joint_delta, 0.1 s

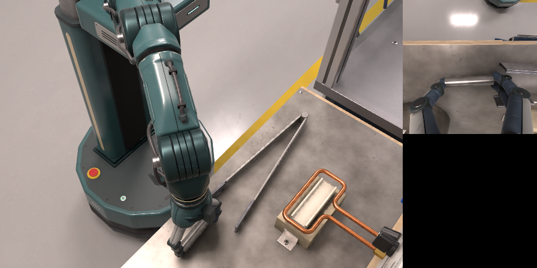R joints 39 -5 58 47 3 71 -127, 558 -337 16, 8 0 -100, -4 100 0, 74, tips 0 -45 122, 10 43 123, -10 42 123. Torso joints 655. Camera 780 -579 753, -39 45 -81, 75 66 0

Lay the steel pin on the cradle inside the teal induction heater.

R499501500493499506500485t500526497i500479498m500480498
